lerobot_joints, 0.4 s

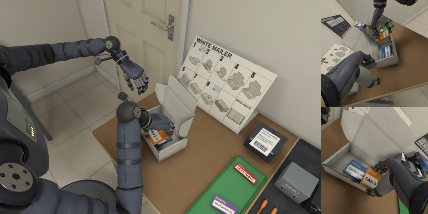R joints 29 19 -40 122 8 -105 48, 485 -96 917, 0 0 -100, 100 -6 0, 63, tips 15 6 125, 21 84 125, 4 84 125, -13 84 122, -28 80 109. L joints 46 47 -46 99 93 -62 -40, 525 143 934, 6 -20 -98, -28 94 -21, 40, tips 15 -19 125, 21 -74 125, 4 -74 125, -13 -75 122, -27 -77 109. Torso joints 704. Base. Camera 245 -478 1569, 37 55 -75, 84 -55 1
{"right_j1.pos": 29.3, "right_j2.pos": 18.9, "right_j3.pos": -39.9, "right_j4.pos": 122.4, "right_j5.pos": 8.2, "right_j6.pos": -105.2, "right_j7.pos": 47.6, "right_grip.pos": 66, "right_thumb_x.pos": 14.6, "right_thumb_y.pos": 5.9, "right_thumb_z.pos": 124.6, "right_index_x.pos": 20.9, "right_index_y.pos": 83.9, "right_index_z.pos": 125.4, "right_middle_x.pos": 3.6, "right_middle_y.pos": 83.9, "right_middle_z.pos": 125.3, "right_ring_x.pos": -12.7, "right_ring_y.pos": 84.0, "right_ring_z.pos": 121.7, "right_little_x.pos": -27.8, "right_little_y.pos": 80.0, "right_little_z.pos": 109.2, "left_j1.pos": 45.5, "left_j2.pos": 47.2, "left_j3.pos": -46.0, "left_j4.pos": 99.3, "left_j5.pos": 92.8, "left_j6.pos": -62.2, "left_j7.pos": -40.4, "left_grip.pos": 42, "left_thumb_x.pos": 15.0, "left_thumb_y.pos": -19.3, "left_thumb_z.pos": 124.6, "left_index_x.pos": 21.2, "left_index_y.pos": -74.4, "left_index_z.pos": 125.1, "left_middle_x.pos": 4.0, "left_middle_y.pos": -74.2, "left_middle_z.pos": 124.9, "left_ring_x.pos": -12.5, "left_ring_y.pos": -75.4, "left_ring_z.pos": 121.9, "left_little_x.pos": -27.5, "left_little_y.pos": -76.8, "left_little_z.pos": 109.3, "t1.pos": 703.9, "forward.pos": 0.0, "left.pos": 0.0, "turn_left.pos": 0.0}

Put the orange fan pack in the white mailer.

{"right_j1.pos": 33.1, "right_j2.pos": 12.6, "right_j3.pos": -44.5, "right_j4.pos": 108.8, "right_j5.pos": 5.1, "right_j6.pos": -98.3, "right_j7.pos": 49.0, "right_grip.pos": 50, "right_thumb_x.pos": 13.7, "right_thumb_y.pos": 24.0, "right_thumb_z.pos": 123.6, "right_index_x.pos": 20.9, "right_index_y.pos": 74.8, "right_index_z.pos": 124.4, "right_middle_x.pos": 3.8, "right_middle_y.pos": 76.8, "right_middle_z.pos": 124.4, "right_ring_x.pos": -12.7, "right_ring_y.pos": 81.9, "right_ring_z.pos": 121.6, "right_little_x.pos": -27.7, "right_little_y.pos": 79.9, "right_little_z.pos": 109.2, "left_j1.pos": 45.5, "left_j2.pos": 47.3, "left_j3.pos": -46.0, "left_j4.pos": 99.5, "left_j5.pos": 92.7, "left_j6.pos": -62.2, "left_j7.pos": -40.2, "left_grip.pos": 41, "left_thumb_x.pos": 15.2, "left_thumb_y.pos": -19.4, "left_thumb_z.pos": 123.8, "left_index_x.pos": 20.9, "left_index_y.pos": -73.9, "left_index_z.pos": 124.8, "left_middle_x.pos": 4.1, "left_middle_y.pos": -74.1, "left_middle_z.pos": 124.9, "left_ring_x.pos": -12.6, "left_ring_y.pos": -75.7, "left_ring_z.pos": 121.9, "left_little_x.pos": -27.6, "left_little_y.pos": -76.7, "left_little_z.pos": 109.3, "t1.pos": 703.6, "forward.pos": 0.0, "left.pos": 0.0, "turn_left.pos": 0.0}
